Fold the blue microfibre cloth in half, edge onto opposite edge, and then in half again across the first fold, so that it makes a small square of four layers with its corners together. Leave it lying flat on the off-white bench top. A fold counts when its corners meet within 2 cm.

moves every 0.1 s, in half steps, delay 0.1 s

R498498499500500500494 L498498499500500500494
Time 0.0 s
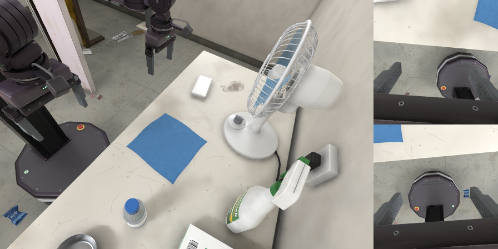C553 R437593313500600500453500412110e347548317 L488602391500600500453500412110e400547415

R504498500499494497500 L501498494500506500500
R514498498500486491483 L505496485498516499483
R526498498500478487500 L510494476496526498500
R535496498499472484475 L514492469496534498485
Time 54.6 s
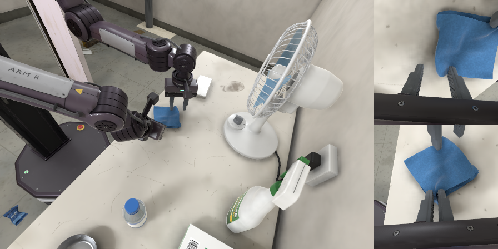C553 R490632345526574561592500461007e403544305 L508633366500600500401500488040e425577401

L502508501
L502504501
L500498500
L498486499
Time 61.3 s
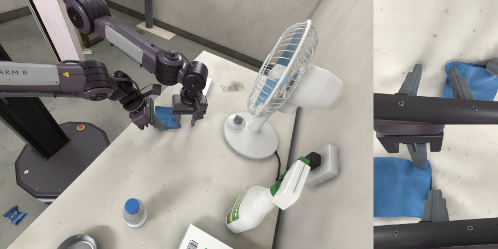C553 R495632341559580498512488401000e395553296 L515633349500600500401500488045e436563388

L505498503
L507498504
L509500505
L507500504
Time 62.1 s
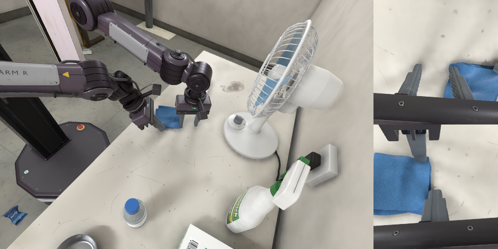C553 R495632341559580498512489401000e395553296 L518633349500600500401500488045e438560388

hold
L499498502
L502498501
L504498502
L502498501
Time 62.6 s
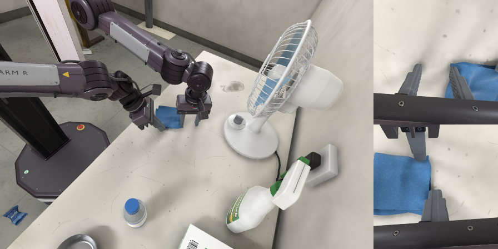C553 R495632341559580498512489401000e395553296 L519633349500600500401500488045e439559388

L502498501
hold
R496502498
R495498497
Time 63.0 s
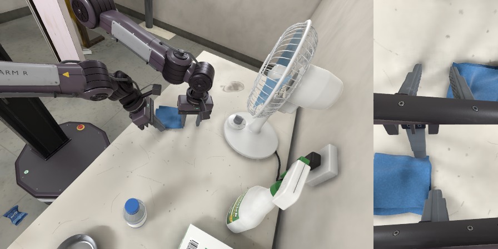C553 R495632341559581498512488401000e395553296 L520633349500600500401500488045e440558388

R496494494
R497488487 L495498502
R497480485
R494472486
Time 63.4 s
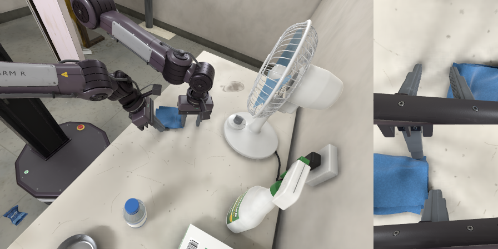C553 R495630339559581498512488401000e395552294 L520634349500600500401500488045e440559388

R491470491
R488472496
R490484497
hold
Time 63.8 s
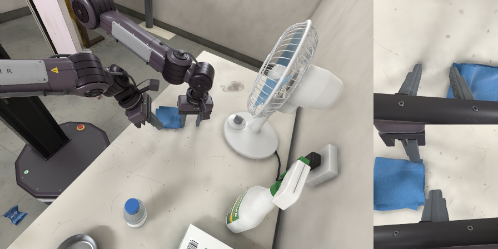C553 R493625338559581498512488401000e394551290 L520634349500600500401500488045e440559388

hold
R497498501
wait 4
L493496501
hold
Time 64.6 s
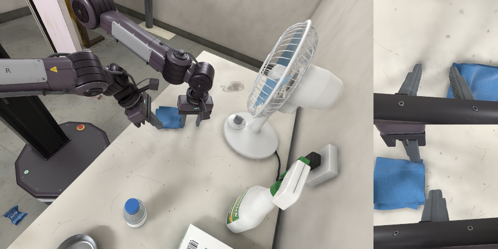C553 R493625338559581498512488401000e394552290 L520634349500600500401500488045e439559388

hold
hold
L497484501
R496498500500498500514 L497470501498500499492
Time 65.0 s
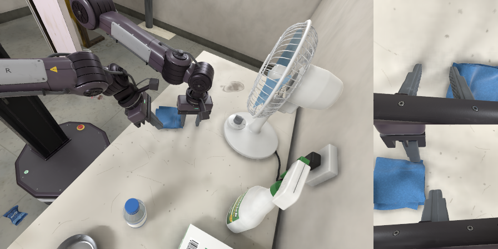C553 R493625338559581498512488401000e394552290 L520632349500600500401500488045e439559388

R496498503503492499507 L493464505491500500500
R495496506504484497510 L484466510481500497477
R493494510506474496500 L470466514471500496500
R494494512509470496500e496486478 L461466518466500496500
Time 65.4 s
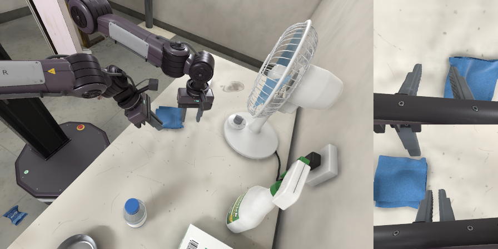C553 R493625339559580505521490403005e392551287 L518626351501599489401500488043e431569391

R495496506506480496500 L472478515479500496500
L488494505494500499500
Le504502505
hold
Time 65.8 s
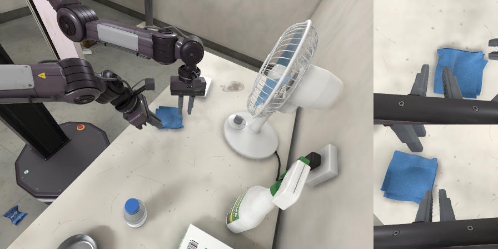C553 R492624340560579515533493406010e392549284 L513622353503597476401500488022e424573392

hold
Le510496507
R495498502500498500507 L489496499496500500487
R494500508504484497500 L470490507481500497500
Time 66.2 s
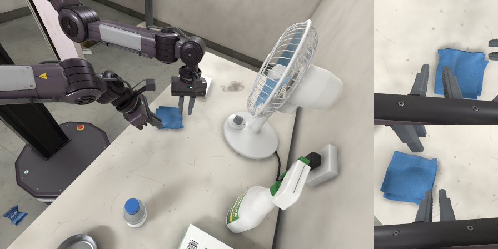C553 R493624340560579515533493406010e392549284 L513622353503597476401500488022e424574393

R495498511506474496500 L454486510471500496500
R494496504505482498500 L466492510481500497500e469506482
L487496503494500499500e507496499
R497502501 L499500502e523494507
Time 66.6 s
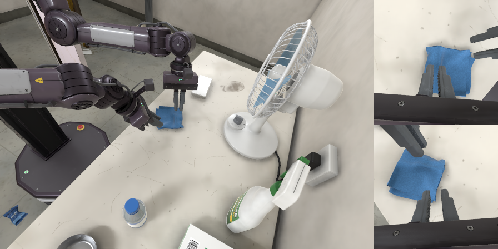C553 R492624342558577525545496411017e391549282 L507620355505593462401501488007e416577389

Le524494510
Le524494510
Le525492513
R496496498 Le528492516
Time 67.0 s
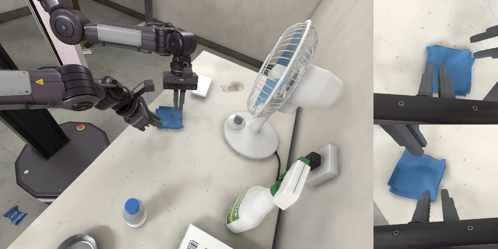C553 R492625342558577525545496411017e391549283 L507621355505592462401500488007e420576391

Le529492517
Le530492520
Le532490525
Le532490530
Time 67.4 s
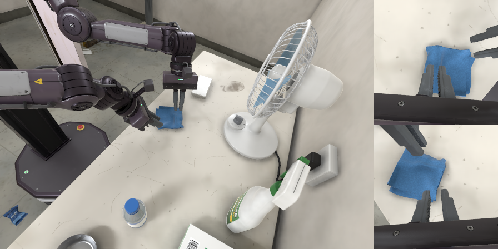C553 R492625342558577525545496411017e391549283 L507621355505592462401500488007e425574395

Le533490532
Le533490537
Le533490541
Le531488545
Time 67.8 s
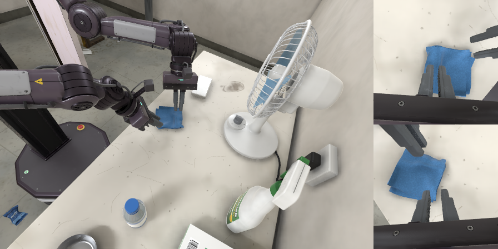C553 R492625342558577525545496411017e391549283 L507621355505592462401500488007e431573402

Le529488544
Le529486544
Le527484543
Le526480542
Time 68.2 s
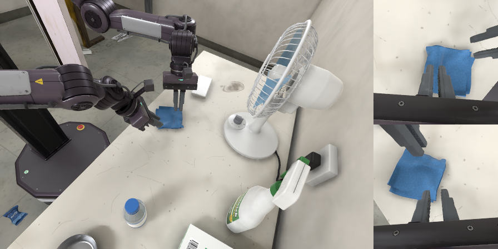C553 R492625342558577525545496411017e391549283 L507621355505593462401500488007e437570412

Le527478540
Le527476539
Le527474536
Le526470533
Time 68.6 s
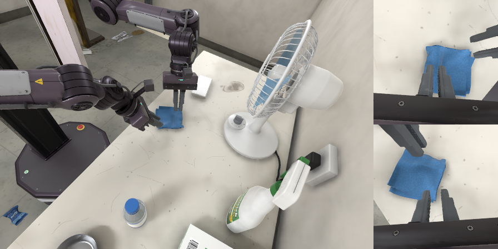C553 R492625342558577525545496411017e391549282 L507621355505592462401500488007e442566421

R496498500501496498503 L490496502494500499493e515478541
R493500505504482497500 L467494508479498496500e482504570
R492502512508472497500 L444496512469500495500e455522589
R492500512509470496500 L442494513471502496500
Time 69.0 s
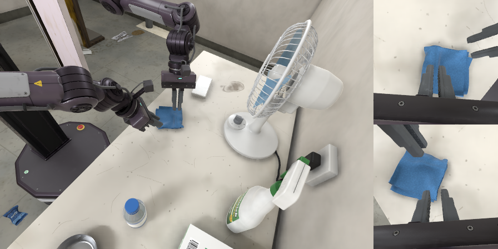C553 R491625343556576532552497415017e391548282 L503621356506588454401500487007e438566437

R493500510507472495500 L449496512479500498500
R495500506506480496500 L461500507489500499500
R495500502505486498500 L473502504
R496500500 L485500503
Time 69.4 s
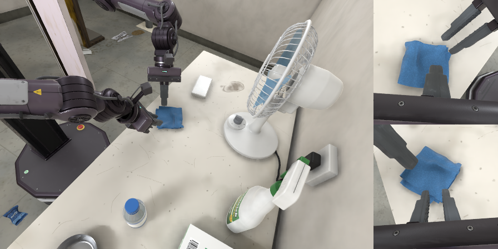C553 R490626345551572547568500426020e391548282 L492621359507581442401500487000e430569445

R497498501500498500500
R497498501 L497498501
hold
hold
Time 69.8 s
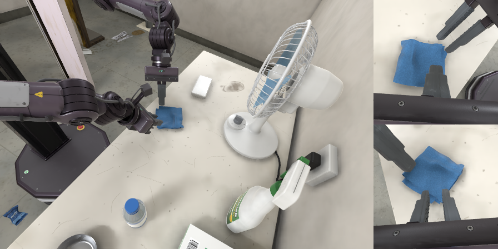C553 R490626345550573547568500427020e391548282 L492621359507581442401500487000e429569446

hold
L499500497
hold
hold
R495510504494500495496 L497498496500504500500
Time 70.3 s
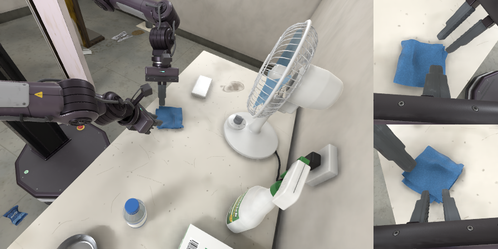C553 R490626345550573547568500427020e391548282 L492621359507581442401500487000e430569446

R494524508489500490500 L498498495500508500500
R495526506489500490500 L499500493500512500500
R497522501491500491506 L500502491500514500500
R496516498495500493500 L502502487500516500500e531482482
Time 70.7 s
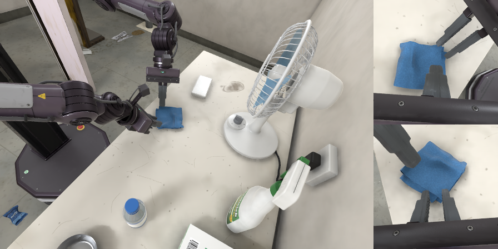C553 R490631346555572542568491427016e390551283 L493621358503581442400500494000e433568443

R498510499497500496500 L503502486500520500500e539474484
R496506498 L504502488500522500500e541470481
R496504498500500500496 L504502488500522500500e539470477
R497504496498500499500 L504502488500522500500
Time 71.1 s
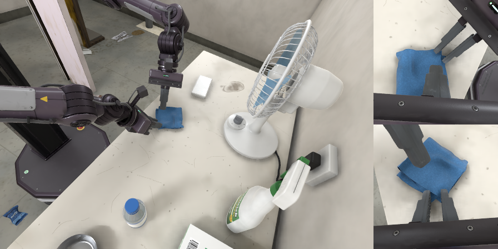C553 R490632346557572541568488428016e390551284 L494622355494581442401500510000e441562440

R497504496496500498492 L504502488500522500500
R498504495496500498492 L503502486500522500500e533474461
R498504495496500498500 L503502486501522498500e536468460
R498504495496500498500 L504502488501522498500e533468456
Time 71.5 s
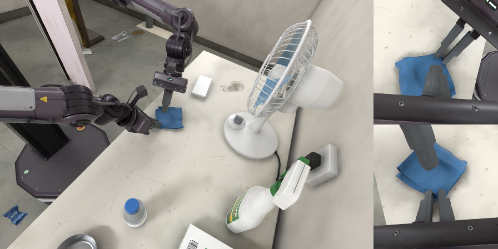C553 R491632346558571540568485428006e390551284 L495623352484581444404500527000e447557432

R498504495498500499497 L502502487500522500500e530470450
R498502495499502502500 L501502489500518500500e525472450
R498502495501502503500 L502502492500516500500e519474454
R497502496501500503506 L501502494500512500500e517478457
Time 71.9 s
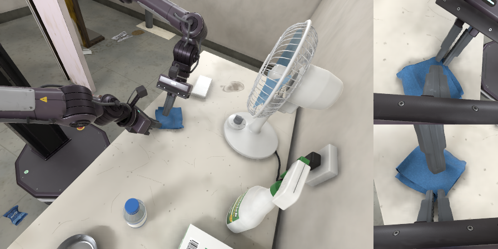C553 R491632345558571539567484428006e390551284 L496624349476581447409500542000e453551423

R497502496 L498500495500508500500
L496498498501504498500
hold
hold
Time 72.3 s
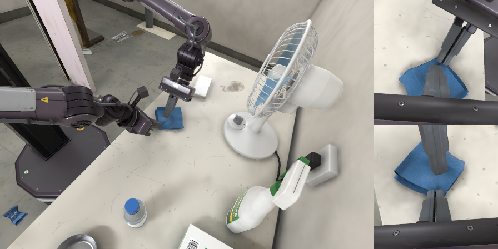C553 R491632345558571540568485428002e390551284 L497625349473581448411500546000e454550420

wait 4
L496496500
hold
hold
hold
L500512496
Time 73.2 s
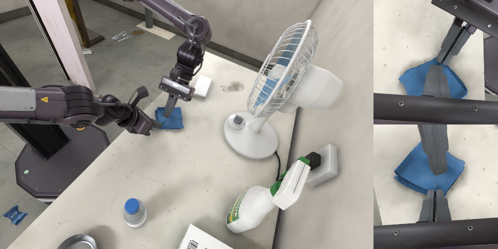C553 R491632345558572539568485428002e390551284 L497624349473581448411500546000e454550421

L506524492e514478446
L505526489e513474439
L504522493500500500500e508478441
L500516496e503482441
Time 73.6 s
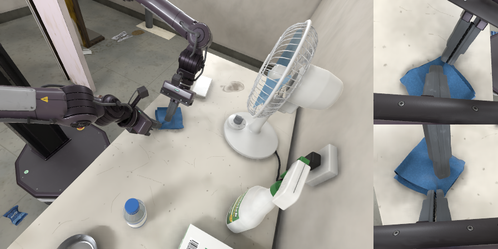C553 R491632345558572540568485428003e390551284 L499630347472581448411500547000e455546411

L504508497501500498500e500480442
L506504496501498498500e500480448
L512498499501498498500
L520498501
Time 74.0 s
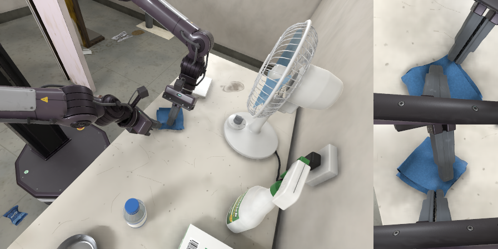C553 R491632345558571539568485428002e390551284 L501632346473581448411500546000e455542401

L521498502
L519498503
L517500502
L518498500
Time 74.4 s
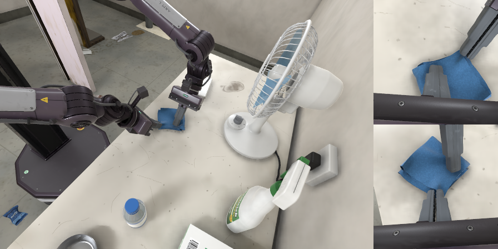C553 R491632345558571539568485428002e390551284 L507632346473581448411500546000e455541397

L517498502
L513498502
L506498501
L502492505e504496509
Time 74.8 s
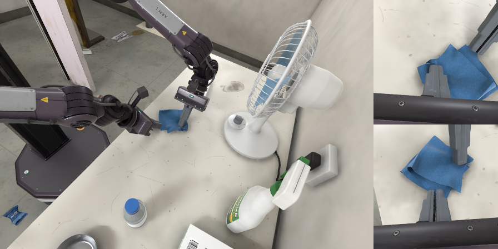C553 R491632345558572539568485428002e390551284 L512632346473581449411500546000e454542396

L494480508e515478523
L478472516e526460549
L455468522500500500500e530460587
R496502500 L436470524499498502500e519482617
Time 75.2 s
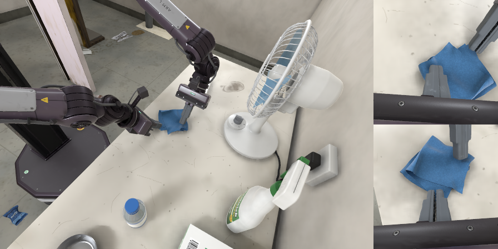C553 R491632345558572540568485428002e390551284 L508627349473581448411500546000e460534410

L428478522499494502500e495510623
L430490518500490500500e485524605
L439504509500490500500
L453518501500494500500
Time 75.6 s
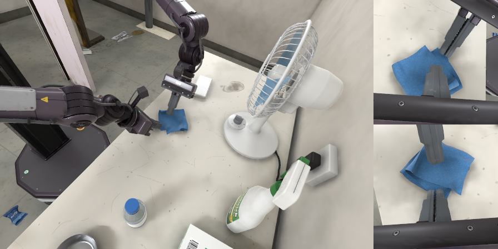C553 R491632345558572539568485428002e390551284 L496625353477581447409500541000e457537435

L471526499
L487526500500498500500
L492522503500496500500
L496512507500490500500
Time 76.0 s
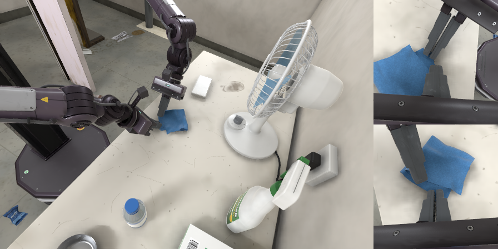C553 R491632345558572540568485428002e390551284 L491631353478581446407500538000e456540437

L496504516500482500500
L495500522500476500500
L494500526500474500500
L496498525500472500500
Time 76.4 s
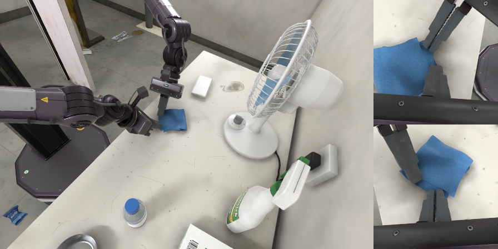C553 R491632345558572539568485428002e390551284 L491632357488581443402500522000e452542446

L496498525500472500500
L495500522500476500500
L497500519500480500500
L499498515500484500500
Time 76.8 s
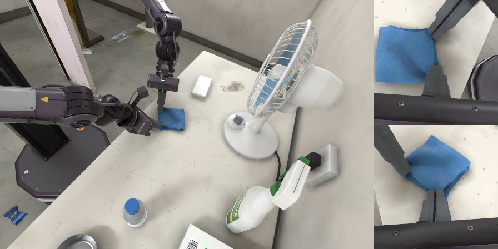C553 R491632345558572539568485428002e390551284 L490632362497581442400500504000e447541455

L496498512500488500500
L495492509500492500500
L499482506
L503468504
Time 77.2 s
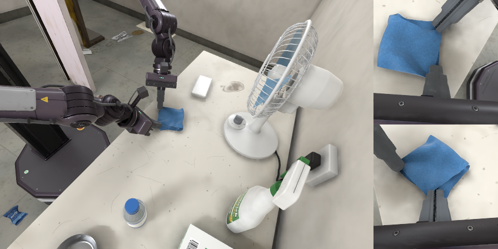C553 R491632345558572539568485428002e390551284 L490631365502581442400500496000e446540458

L504454502
L503460504
L501480503
hold
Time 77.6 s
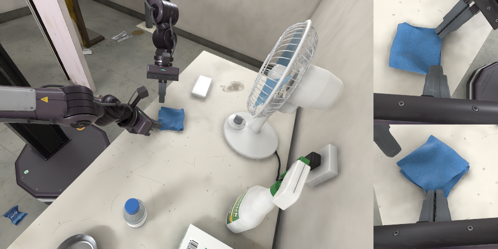C553 R491632345558572539568485428002e390551284 L491623366502581442400500496000e445537460

hold
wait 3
L499498497
hold
hold
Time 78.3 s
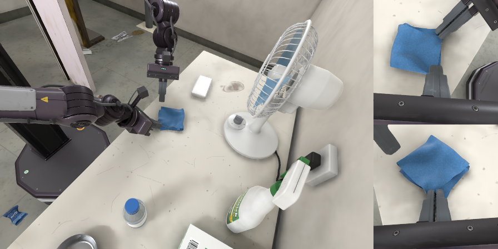C553 R491632345558572539568485428002e390551284 L492623365502581442400500496000e446537460

hold
R496496500 L506498492
R496490498 L515498483500504500500
R498480499 L524496474500506500500
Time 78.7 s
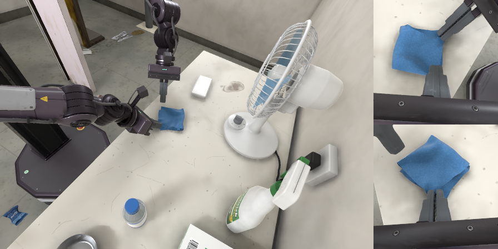C553 R491632345557572539568485428002e390551283 L494623364501581442400500498000e447538457

R498474499502500501495 L531494471500506500500
R501478494506496505500 L532494469500506500500
R504482488511492510500 L532494469501508498500
R505484489513490514500 L524496474501506498500
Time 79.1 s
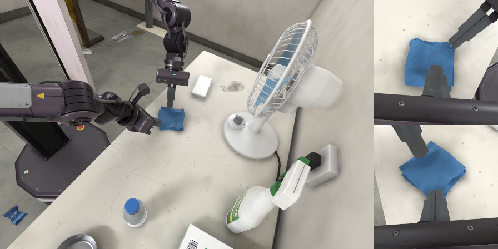C553 R492627344552572546571493430000e391548282 L502622356498581442400500504000e452540447

R504486488513492514500 L518496482500504500500
R502490492 L509496491
R496496498502498501500
R496496500
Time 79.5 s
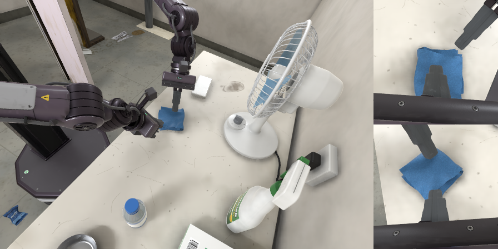C553 R493626342547572550573500432000e393547284 L504622354497581442400500505000e454540443

R496496498500500500500
hold
R498500499500502500500 L497500496
R500502500497512501500e502500505 L497502492500502500500
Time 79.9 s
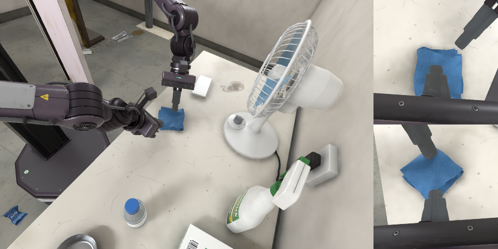C553 R493626342547573550573500432000e393547284 L504622354497581442400500505000e454540443

R501502498496524500500 L498502486500504500500
R503502495496530500500 L500504478501506498500
R502504496496530500500 L498510472501508498500
R502506496496530500500 L498512470500510500500
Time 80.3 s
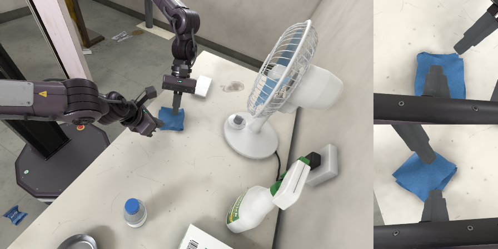C553 R494627342556574537558498418000e392549283 L505624350495581442400500510000e455541437

R502504496496530500500 L500510469500508500500
R501504498494530499500 L500510469500508500500
R501504498493530501500 L498510470500508500500
R502504496495530502500e509506522 L498508477501506498500
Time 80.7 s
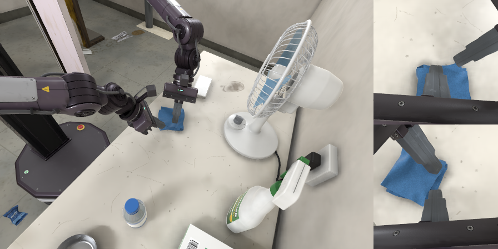C553 R495629341562576520537494407000e391552286 L505627343490581442401500516000e457542427

R502504496496528500500 L499506484501506498500
R499510497496516498500 L497512492
R496516498 L496518495
R496516498 L496518500
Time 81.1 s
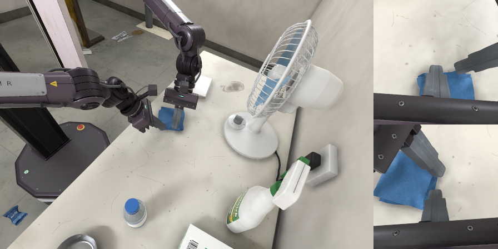C553 R496631341564576510525492403000e392554289 L506630341489581443402500519000e457543422

R497512501500500500500 L496512500
L497508501
hold
R496502498 L500502500
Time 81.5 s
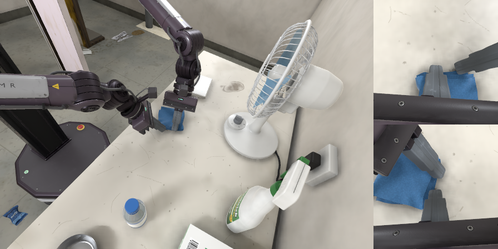C553 R496632341564576510524492403000e392554290 L505632340489581443402500519000e457543421

L503502499
L504502497
L505502498
L505500498
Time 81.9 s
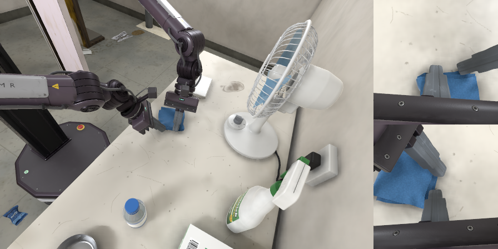C553 R496632341564576510524492403000e392554290 L507632340489581443402500519000e457543418

L504500500
L503500499
hold
L500500500
